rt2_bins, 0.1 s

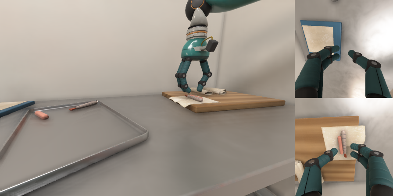R 504 -294 911, 0 -2 -100, 7 100 -2, 32, tips 0 -25 146, 12 24 147, -12 24 147. L 507 308 936, 19 0 -98, -98 1 -19, 21, tips 0 20 145, 12 -19 146, -12 -18 147. Base. Head -18 12. Camera 184 -29 958, 93 -30 -21, -31 -95 0

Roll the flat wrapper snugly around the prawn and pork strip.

0 127 127 126 130 129 129 190 128 128 128 128 128 128 128 128 128 128 128 128 128 128 128 211 128 128 128 128 128 128 128 128 128 128 128 128 128 128
